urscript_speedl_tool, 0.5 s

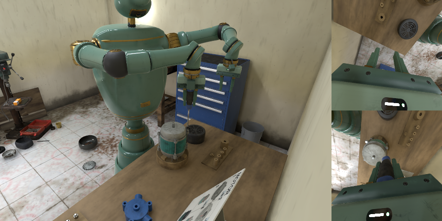R 107 362 757, 0 100 0, 99 0 -12, 29. L 313 365 932, 0 100 0, -91 0 41, 40. Base. Camera 676, 1 47 88, 100 -1 0

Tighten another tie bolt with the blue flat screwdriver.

speedl(in_tool([-0.001, 0.000, 0.009, 0.01, 0.01, -0.06]), a=5) # right
rq_move(211) # right
speedl(in_tool([0.000, 0.000, 0.000, 0.00, 0.00, 0.00]), a=5) # left
rq_move(163) # left
set_base([0.000, 0.000, 0.000])
